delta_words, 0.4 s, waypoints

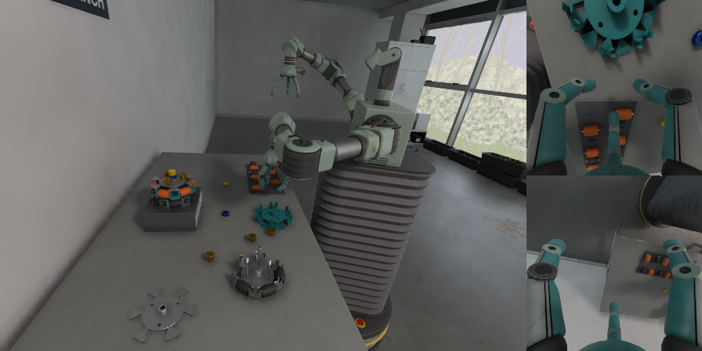R 140 148 1483, 0 100 0, -20 0 -98, 142, tips 0 -82 147, 71 41 147, -71 41 147. L 57 436 889, -11 99 -5, -75 -11 -65, 62, tips 0 39 146, 34 -19 146, -34 -20 146. Base. Camera 513, 3 41 91, 100 -7 0

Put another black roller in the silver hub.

R away 1 tipaway 0 L left 37 down 8 away 152 tipaway 4 ccw 32 tipright 2t500500500i500500500m500500500 B500500500
